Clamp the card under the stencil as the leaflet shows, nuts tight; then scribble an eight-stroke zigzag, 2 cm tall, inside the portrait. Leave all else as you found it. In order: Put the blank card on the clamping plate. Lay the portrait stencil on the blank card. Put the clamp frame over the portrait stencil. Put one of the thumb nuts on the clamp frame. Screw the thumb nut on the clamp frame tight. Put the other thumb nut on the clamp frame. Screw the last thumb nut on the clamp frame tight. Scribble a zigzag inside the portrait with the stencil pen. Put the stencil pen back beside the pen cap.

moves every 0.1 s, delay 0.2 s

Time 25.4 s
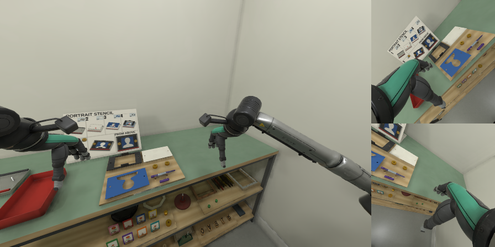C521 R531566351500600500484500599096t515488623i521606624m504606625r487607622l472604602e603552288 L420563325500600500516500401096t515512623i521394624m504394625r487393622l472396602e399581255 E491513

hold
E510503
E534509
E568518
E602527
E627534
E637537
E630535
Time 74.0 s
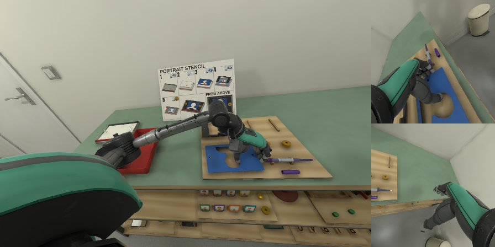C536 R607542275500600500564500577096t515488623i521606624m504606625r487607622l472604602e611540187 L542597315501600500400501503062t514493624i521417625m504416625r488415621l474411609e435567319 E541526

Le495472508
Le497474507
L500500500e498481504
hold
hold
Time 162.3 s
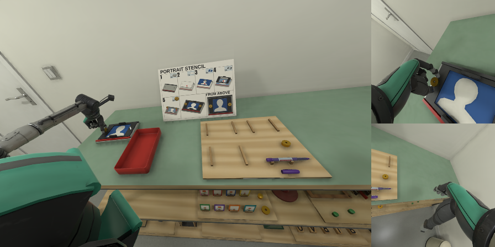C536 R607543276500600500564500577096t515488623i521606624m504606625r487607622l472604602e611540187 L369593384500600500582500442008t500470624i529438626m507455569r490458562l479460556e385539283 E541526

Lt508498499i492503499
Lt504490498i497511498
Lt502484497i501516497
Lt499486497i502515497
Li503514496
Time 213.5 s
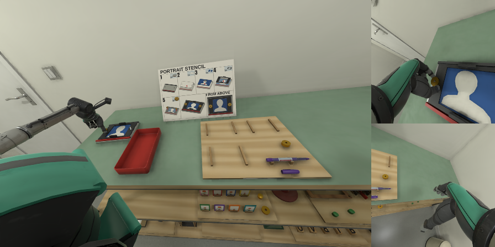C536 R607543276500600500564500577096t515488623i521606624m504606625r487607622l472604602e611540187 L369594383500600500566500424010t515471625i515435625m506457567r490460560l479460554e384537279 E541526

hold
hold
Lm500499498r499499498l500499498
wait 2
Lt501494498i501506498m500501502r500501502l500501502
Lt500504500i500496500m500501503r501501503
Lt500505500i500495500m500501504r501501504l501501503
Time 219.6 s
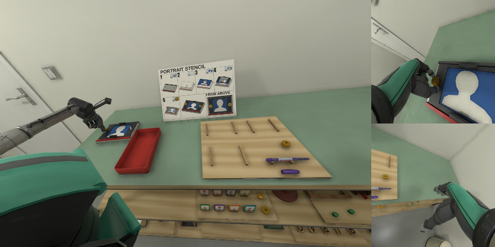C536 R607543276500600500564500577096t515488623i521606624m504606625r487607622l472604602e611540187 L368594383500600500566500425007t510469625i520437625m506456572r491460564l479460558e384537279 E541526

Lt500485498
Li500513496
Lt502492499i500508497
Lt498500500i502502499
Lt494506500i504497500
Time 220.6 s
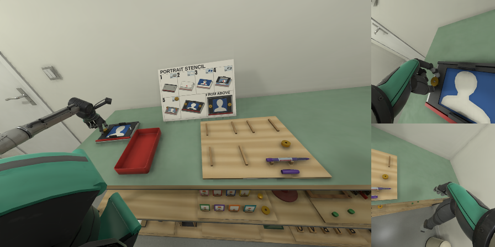C536 R607543276500600500564500577096t515488623i521606624m504606625r487607622l472604602e611540187 L369594383500600500566500425008t500469624i530436625m506456572r491460564l479460558e384537279 E541526

Lt501500500i499500500m500500501r500500501
Lt505502500i495499500m500500503r499500502l500501502
Ll500501501
Lt507505500i494497500l500501502
Li497497500r500500501
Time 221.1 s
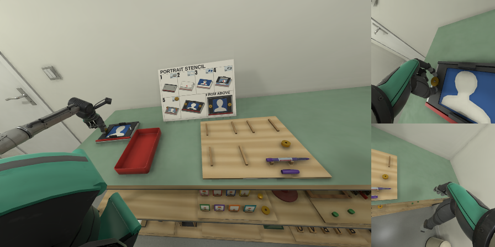C536 R607543276500600500564500577096t515488623i521606624m504606625r487607622l472604602e611540187 L369594383500600500566500425016t513475625i518431625m506456574r490460565l479461559e384537279 E541526

L500500500i499498500
hold
hold
L500501500
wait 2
L500502500
hold
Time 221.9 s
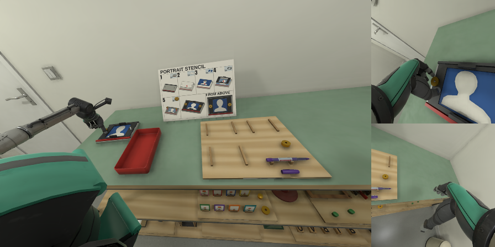C536 R608543276500600500564500577096t515488623i521606624m504606625r487607622l472604602e611540187 L369594383500600500566500425020t515478624i515428625m507456574r490460566l479461560e384537279 E541526

L500502499
hold
L499503500
hold
hold
L500500500
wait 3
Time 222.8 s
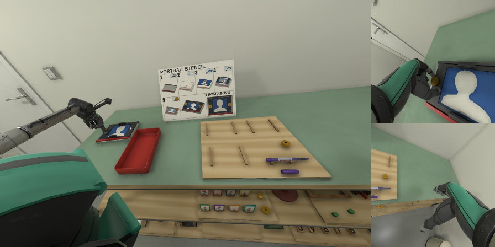C536 R607543276500600500564500577096t515488623i521606624m504606625r487607622l472604602e611540188 L369594383500600500566500425021t515478625i515428625m507456574r490460566l479461560e384537279 E541526

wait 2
Lt500494500i500504500
hold
Lt500494500i500504500
L499501500t500495500i500504500
Lt500495500i500505500
Lt500495500
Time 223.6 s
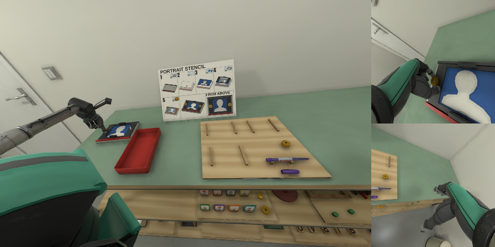C536 R607543276500600500564500577096t515488623i521606624m504606625r487607622l472604602e611540188 L369594383500600500566500425014t515473625i516431625m507456574r490460566l479461560e384537279 E541526

Lt500495500i499505500
Lt500499500i499501500
Lt501494498i500506498m500500499r500500499l500500499
Lt502489497i502511497m500500497r500500497l500500497
L501502501t502486496i502514496l501500497
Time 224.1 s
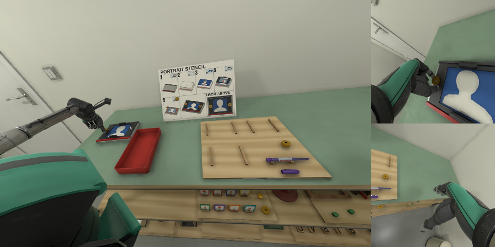C536 R607543276500600500564500577096t515488623i521606624m504606625r487607622l472604602e611540188 L368594383500600500566500425008t514469625i515435626m507456575r490460566l479461560e384537279 E541526

L501501500t503486496i502513496m500500497r500500497
L501500500m500500497r500500497l501499497
L501500501m500500497r500500497
L501501501m500500497r500500497
L501501501m500500497r500500497l500500498
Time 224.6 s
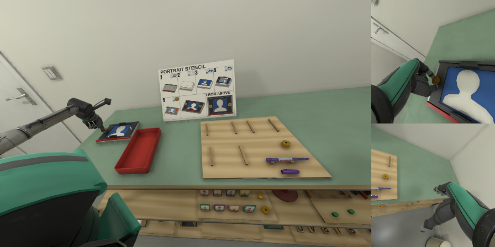C536 R607543276500600500564500577096t515488623i521606624m504606625r487607622l472604602e611540188 L368594383500600500566500425002t513465624i516439625m507456570r490460562l480460556e384537279 E541526

L501502501
L501502501m500500497r500499497l500500498
hold
Lm500500497l500499498
Lm499500497r499499499
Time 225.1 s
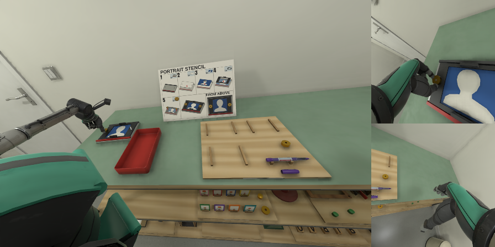C536 R607543276500600500564500577096t515488623i521606624m504606625r487607622l472604602e611540188 L368594383500600500566500425002t513465624i516439625m507456566r490459558l479460553e384537278 E541526

hold
L502502501500503500500t504493498r499499499l500499499
L500502501500508500500r500498499
L500500501500512500500i501507498m500499499
L501500501500514499500
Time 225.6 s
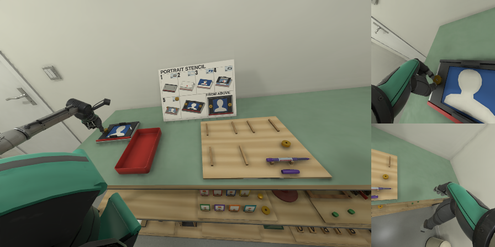C536 R608543276500600500564500577096t515488623i521606624m504606625r487607622l472604602e612540188 L367594382499600500563500422000t512460622i516444623m506455563r490458556l478459551e384537278 E541526

L501501501500514499500t503495499
L499501500500514499500i501506498
L499500500500514500500
L500500500500514500500t502498499i501505498
L500500501500514500500t501499500i500504499
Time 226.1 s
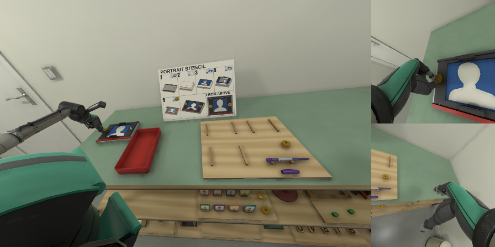C536 R608543276500600500564500577096t515488623i521606624m504606625r487607622l472604602e612540187 L366594382500600500545500411000t515454621i517447623m506454562r490457556l479458551e383538275 E541526

L499501501500514500500t501500500i500503499
L500501501500515499500t501498499i500504499
L501501501500514500500t501498499i500503499
L500501501500511500500t500503503i499496503m500502512r500503510l500503509
L500501501500506500500i499497503
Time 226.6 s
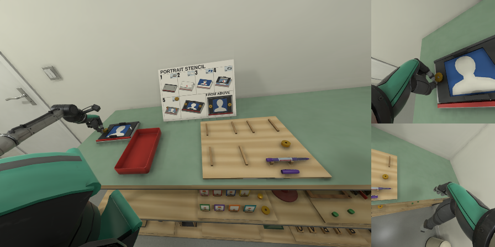C536 R608543276500600500564500577096t515488623i521606624m504606625r487607622l472604602e611540188 L365594382500600500522500402000t515457622i517448623m506454562r490457556l479458551e383540275 E541526

L501500500500498500500t501502502i500499502r500502509
L501499500t501498500i501504500
Lt501496499i501504499
Lt501492498i501508497m500500498r500500498l501499498
Lt501491497i501508497m500500497r500500497l501499497
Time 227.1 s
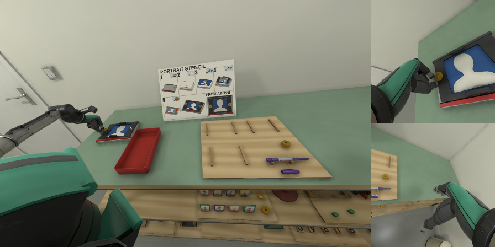C536 R607543276500600500564500577096t515488623i521606624m504606625r487607622l472604602e611540187 L365595382500600500518500402000t515459624i517446626m506457574r490460566l478461560e383540275 E541526

hold
Lt501500499i500500499m500500499r500500499l501500500
Lt501510500i499491500m500500502r500500502l500500502
Lt501516501i498486501m500500503
Li498487501r500500502l500500502
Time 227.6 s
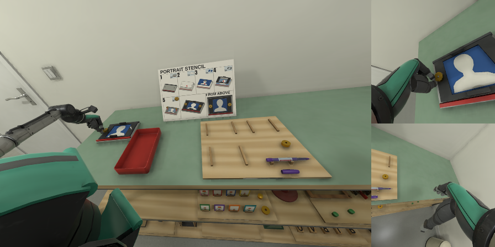C536 R607543276500600500564500577096t515488623i521606624m504606625r487607622l472604602e611540187 L365595382500600500518500402000t514457623i517448625m506456571r490460563l479461557e383540275 E541526

Lt501510501
hold
Li500499500
hold
hold
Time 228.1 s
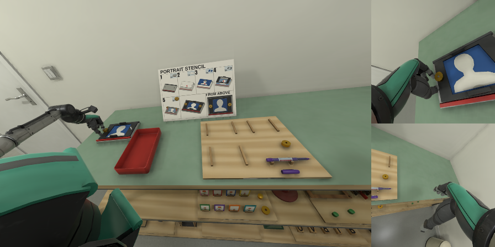C536 R607543276500600500564500577096t515488623i521606624m504606625r487607622l472604602e611540187 L365595382500600500518500402012t513472624i515434625m507456574r490460566l479461560e383540275 E541526

hold
L500499500
hold
hold
L501499500t502500500
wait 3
L502499499500499500500
L503499499500498500500
L504499500500498500500
L505499500
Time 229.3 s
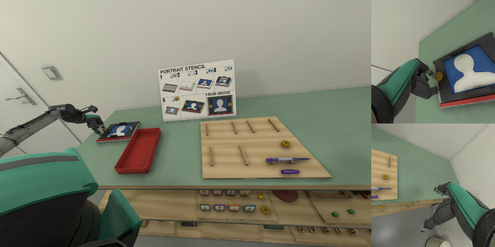C536 R607543276500600500564500577096t515488623i521606624m504606625r487607622l472604602e611540187 L365594382500600500519500402012t512472624i516434626m507456574r490460566l479461560e383540275 E541526

L505500501
L504501500
L504500501
L504500501
hold
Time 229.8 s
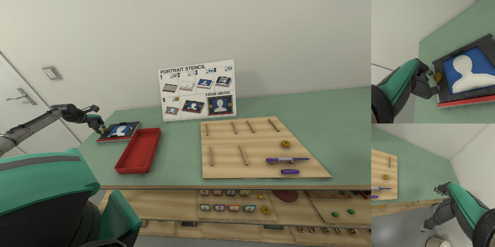C536 R607543276500600500564500577096t515488623i521606624m504606625r487607622l472604602e611540188 L366594382500600500521500402012t515472624i515434625m507457574r490460566l479461560e383539275 E541526

hold
L503500501500500500500t500496500
L502500501
Lt500496500
L501501500t500496500
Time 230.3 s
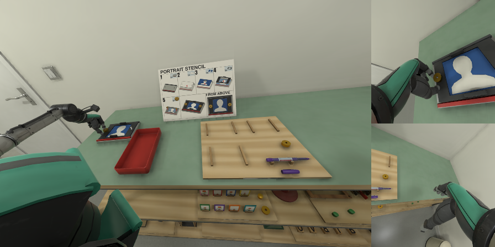C536 R607543276500600500564500577096t515488623i521606624m504606625r487607622l472604602e611540187 L367594382500600500521500402009t515469624i515434626m507456574r490460566l479461560e383539275 E541526

hold
L500500500t500497500
Lt500497500
Lt500497500
Lt500497500
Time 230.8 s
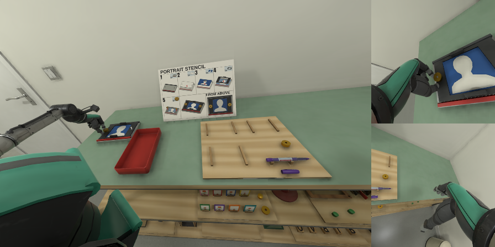C536 R607543276500600500564500577096t515488623i521606624m504606625r487607622l472604602e611540188 L367594382500600500521500402005t515465624i515434626m507457574r490460566l479461560e383539275 E541526

L500500500t500497500
Lt499497500
Lt499497500
Lt499497500
Lt500496500
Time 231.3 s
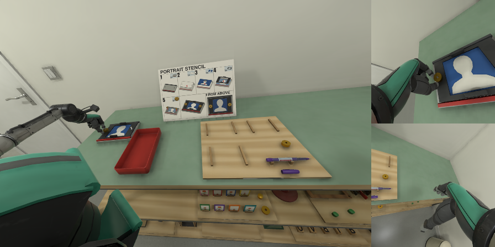C536 R607543276500600500564500577096t515488623i521606624m504606625r487607622l472604602e611540188 L367594382500600500521500402001t515461624i516434626m507457574r490460566l479461560e383539275 E541526

L500501500t500499500
Lt501495498i500507498m499500499r500500499l500500499
Lt501491496i501512497m500500497r500500497l500500497
Lt502488495i502514496l501500497
L500501500m500500497r500500497
Lt501494498i501507498m500500497r500500497l501499498
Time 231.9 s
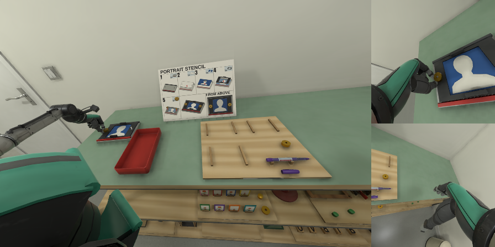C536 R607543276500600500564500577096t515488623i521606624m504606625r487607622l472604602e611540188 L366594382500600500521500402000t515452621i516442623m507456572r490460563l479461557e383539275 E541526

Lm500500497l500500498
L500501500t500506503i499497502m500500504r500500504l500501503
Li499498502
Li500499502
Li500503500
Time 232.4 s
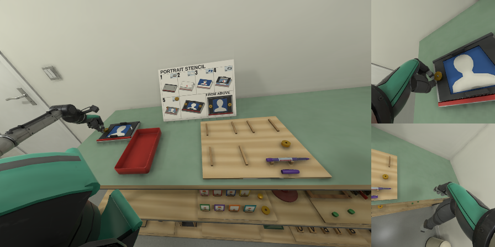C536 R607543276500600500564500577096t515488623i521606624m504606625r487607622l472604602e611540188 L366594381500600500521500402000t515455623i516441625m507457573r490460565l479461558e383539275 E541526

L501501501i501505500
L501499500i501505500
L501499500i501505500
hold
Lt501494499i501506498m500500499r500500499l500499499
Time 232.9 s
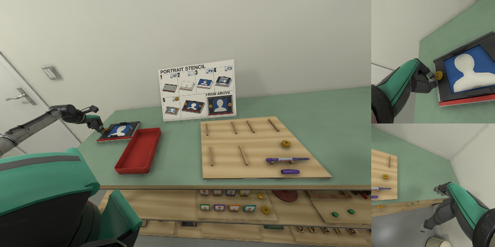C536 R607543276500600500564500577096t515488623i521606624m504606625r487607622l472604602e611540187 L366594381500600500521500402000t515458624i517446626m507456574r490460566l479461560e383539274 E541526

Lt502489497i502510496m500500497r500500497l500500498
L500500501t502488496i502510496
Lt501498498i500501498m500500499r500500499
L500500500t502513501i498487501m500500502r500500502l500500501
Lt503523501i497479501l500500502
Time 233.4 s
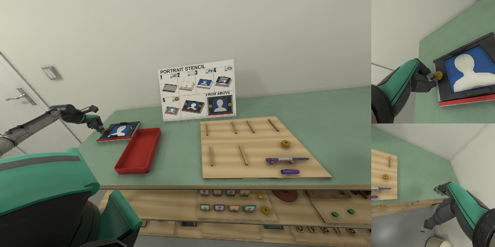C536 R607543276500600500564500577096t515488623i521606624m504606625r487607622l472604602e611540188 L366594382500600500520500402000t512455623i518450624m507456572r490460564l479461558e383539274 E541526

Lt503521501i497477502
Li498482501
Lt502507500i499493500
Lt503504500i500499500
hold
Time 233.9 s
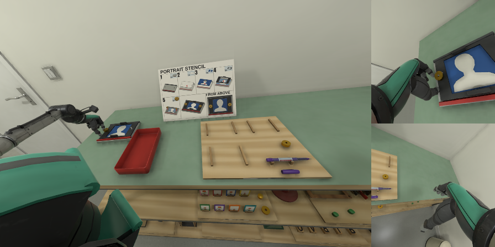C536 R607543276500600500564500577096t515488623i521606624m504606625r487607622l472604602e611540187 L366595381500600500520500402020t512477624i515427625m507456574r491460566l478461560e383539274 E541526

Lt504501501
hold
hold
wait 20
L502498501500493500500t503501500
L503497501500486500500
